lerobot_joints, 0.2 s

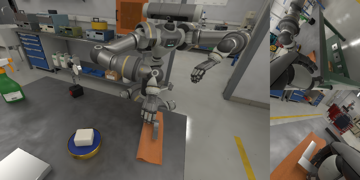R joints 88 70 -77 116 40 -80 86, 618 -348 40, 3 -2 -100, 82 -57 4, 15, tips 12 25 105, 18 52 106, 3 53 105, -11 53 101, -24 49 92. L joints 122 35 -97 111 111 -49 -37, 543 -30 151, 17 -5 -98, 25 97 -1, 20, tips 17 -35 104, 17 -68 106, 3 -68 105, -11 -68 102, -23 -70 91. Torso joints 182. Camera 953 -603 453, -76 37 -53, 40 91 6
{"right_j1.pos": 87.8, "right_j2.pos": 70.1, "right_j3.pos": -76.8, "right_j4.pos": 116.2, "right_j5.pos": 39.7, "right_j6.pos": -80.1, "right_j7.pos": 85.9, "right_grip.pos": 19, "right_thumb_x.pos": 11.7, "right_thumb_y.pos": 24.7, "right_thumb_z.pos": 104.8, "right_index_x.pos": 18.1, "right_index_y.pos": 52.2, "right_index_z.pos": 105.6, "right_middle_x.pos": 2.7, "right_middle_y.pos": 52.6, "right_middle_z.pos": 104.9, "right_ring_x.pos": -10.6, "right_ring_y.pos": 52.9, "right_ring_z.pos": 101.3, "right_little_x.pos": -23.6, "right_little_y.pos": 48.6, "right_little_z.pos": 91.9, "left_j1.pos": 122.1, "left_j2.pos": 34.7, "left_j3.pos": -97.1, "left_j4.pos": 111.3, "left_j5.pos": 110.5, "left_j6.pos": -48.9, "left_j7.pos": -37.4, "left_grip.pos": 24, "left_thumb_x.pos": 17.5, "left_thumb_y.pos": -35.4, "left_thumb_z.pos": 103.9, "left_index_x.pos": 17.3, "left_index_y.pos": -67.6, "left_index_z.pos": 105.6, "left_middle_x.pos": 3.4, "left_middle_y.pos": -67.8, "left_middle_z.pos": 105.3, "left_ring_x.pos": -10.9, "left_ring_y.pos": -68.3, "left_ring_z.pos": 102.1, "left_little_x.pos": -22.8, "left_little_y.pos": -69.6, "left_little_z.pos": 91.4, "t1.pos": 181.5}

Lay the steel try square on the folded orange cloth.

{"right_j1.pos": 87.4, "right_j2.pos": 69.9, "right_j3.pos": -76.9, "right_j4.pos": 116.0, "right_j5.pos": 39.2, "right_j6.pos": -79.8, "right_j7.pos": 86.2, "right_grip.pos": 0, "right_thumb_x.pos": 12.5, "right_thumb_y.pos": 41.9, "right_thumb_z.pos": 99.7, "right_index_x.pos": 17.4, "right_index_y.pos": 41.7, "right_index_z.pos": 101.9, "right_middle_x.pos": 3.0, "right_middle_y.pos": 47.6, "right_middle_z.pos": 102.9, "right_ring_x.pos": -10.5, "right_ring_y.pos": 51.6, "right_ring_z.pos": 100.9, "right_little_x.pos": -23.5, "right_little_y.pos": 48.6, "right_little_z.pos": 91.9, "left_j1.pos": 122.0, "left_j2.pos": 34.7, "left_j3.pos": -97.1, "left_j4.pos": 111.3, "left_j5.pos": 110.5, "left_j6.pos": -48.9, "left_j7.pos": -37.5, "left_grip.pos": 24, "left_thumb_x.pos": 17.4, "left_thumb_y.pos": -35.5, "left_thumb_z.pos": 103.9, "left_index_x.pos": 17.2, "left_index_y.pos": -67.7, "left_index_z.pos": 105.5, "left_middle_x.pos": 3.4, "left_middle_y.pos": -67.8, "left_middle_z.pos": 105.2, "left_ring_x.pos": -10.9, "left_ring_y.pos": -68.4, "left_ring_z.pos": 102.1, "left_little_x.pos": -22.7, "left_little_y.pos": -69.6, "left_little_z.pos": 91.3, "t1.pos": 181.6}
